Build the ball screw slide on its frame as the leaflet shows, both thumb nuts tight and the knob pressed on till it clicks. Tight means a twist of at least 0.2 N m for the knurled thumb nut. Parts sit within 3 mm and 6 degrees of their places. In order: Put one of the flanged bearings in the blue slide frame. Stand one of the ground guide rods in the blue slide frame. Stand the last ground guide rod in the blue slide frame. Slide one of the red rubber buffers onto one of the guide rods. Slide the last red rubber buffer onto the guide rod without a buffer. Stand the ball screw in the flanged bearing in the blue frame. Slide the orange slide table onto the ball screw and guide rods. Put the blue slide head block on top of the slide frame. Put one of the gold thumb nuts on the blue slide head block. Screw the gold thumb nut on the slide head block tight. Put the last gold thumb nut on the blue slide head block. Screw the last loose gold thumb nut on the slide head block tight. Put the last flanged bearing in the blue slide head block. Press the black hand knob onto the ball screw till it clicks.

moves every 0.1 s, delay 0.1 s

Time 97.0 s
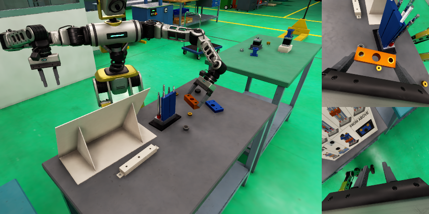C533 R380603455506599487408500461040e320569502 L540641491438577483474500597108e554579567

L477482542500537500500e502488501
L476483541500538501500
L475483540500538501500
L473482539501538500500
L470482538501538500500
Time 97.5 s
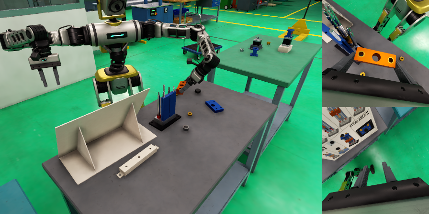C533 R380603455506599487408500461040e320569502 L527633513442577527541500591108e555574569

L467483536500538501500
L463483534500537501500
L459483532501537501500
L457484529501535500500e493490480
L458485524501530500500e490489475
